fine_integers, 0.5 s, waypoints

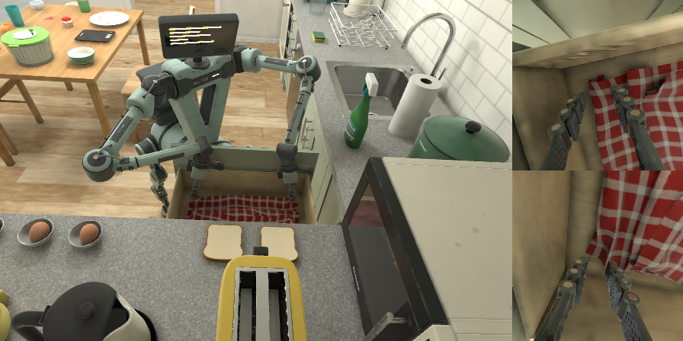R 320 -238 706, -15 -14 -98, 71 -71 0, 28. L 601 43 707, 15 16 -98, 71 -71 0, 40. Camera 1059 -709 1686, -47 53 -70, 70 71 6
32047,-23769,70596,28215,11653,-2912,2763,60095,4346,70660,-28068,-11628,-3082,4013

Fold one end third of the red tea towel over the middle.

32419,-23761,67039,28311,11687,-2531,2762,59993,4524,67014,-28159,-11520,-2963,4028
